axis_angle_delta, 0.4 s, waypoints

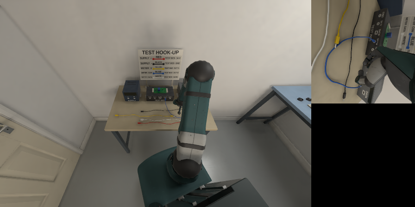R 501 -277 95, -1 -63 -77, 90 34 -29, 12, tips 18 28 106, 18 66 107, 7 44 74. Base. Head -20 50. Camera 13 147 840, 61 -22 -76, -34 -94 0

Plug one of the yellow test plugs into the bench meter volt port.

position: -1.4 4.0 -2.5; rotation: 0.56 -0.33 -0.76 24.8; gripper: 1.3; thumb: 0.0 0.0 -0.1; index: 0.0 0.0 0.0; middle: 0.0 0.0 0.0
